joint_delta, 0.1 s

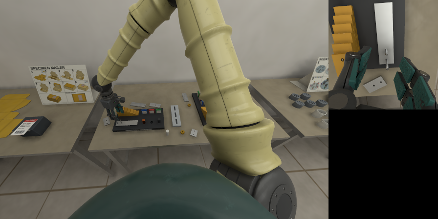R joints 132 9 37 109 -50 -44 17, 662 17 117, 0 0 -100, -71 71 0, 55. Torso joints 654. Base. Head -28 47. Camera 120 -37 652, 60 -32 -73, -47 -88 0

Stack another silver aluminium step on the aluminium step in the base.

R529491468494557509636500 B500500500 E500500
